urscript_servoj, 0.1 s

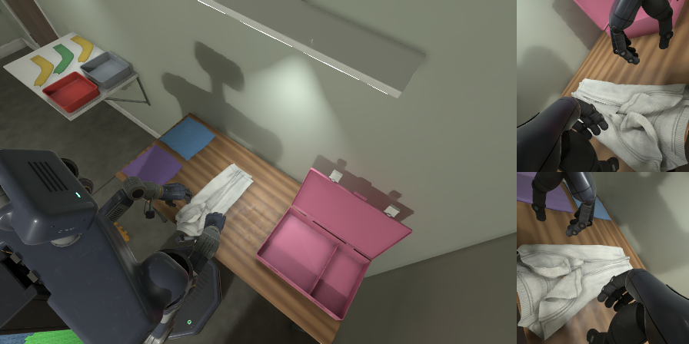R joints 5 -25 -11 133 14 -75 -31, 305 -107 113, 3 0 -100, 82 57 3, 40, tips 15 19 124, 21 75 125, 4 74 125, -13 75 122, -28 77 109. L joints 9 -25 -23 132 6 -73 -26, 305 79 113, 4 0 -100, -82 57 -3, 41, tips 15 -19 124, 21 -74 125, 4 -75 125, -13 -75 122, -28 -77 109. Torso joints 605. Base. Camera 126 -399 1161, 43 25 -87, 59 -81 6
servoj([0.0844, -0.4342, -0.1995, 2.3276, 0.2405, -1.3064, -0.5389]) # right
rq_move(148) # right
set_thumb([0.015, 0.019, 0.124]) # right
set_index([0.021, 0.075, 0.125]) # right
set_middle([0.004, 0.074, 0.125]) # right
set_ring([-0.013, 0.075, 0.122]) # right
set_little([-0.028, 0.077, 0.109]) # right
servoj([0.1576, -0.4346, -0.4038, 2.3102, 0.0997, -1.2818, -0.4589]) # left
rq_move(146) # left
set_thumb([0.015, -0.019, 0.124]) # left
set_index([0.021, -0.074, 0.125]) # left
set_middle([0.004, -0.075, 0.125]) # left
set_ring([-0.013, -0.075, 0.122]) # left
set_little([-0.028, -0.077, 0.109]) # left
set_torso([0.605])
set_base([0.000, 0.000, 0.0000])

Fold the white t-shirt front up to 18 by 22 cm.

servoj([0.0841, -0.4353, -0.1994, 2.3274, 0.2405, -1.3054, -0.5399]) # right
rq_move(149) # right
set_ring([-0.012, 0.074, 0.122]) # right
set_little([-0.028, 0.076, 0.109]) # right
servoj([0.1572, -0.4342, -0.4152, 2.3006, 0.0843, -1.2701, -0.4420]) # left
rq_move(152) # left
set_thumb([0.015, -0.022, 0.124]) # left
set_ring([-0.013, -0.073, 0.122]) # left
set_little([-0.028, -0.075, 0.109]) # left
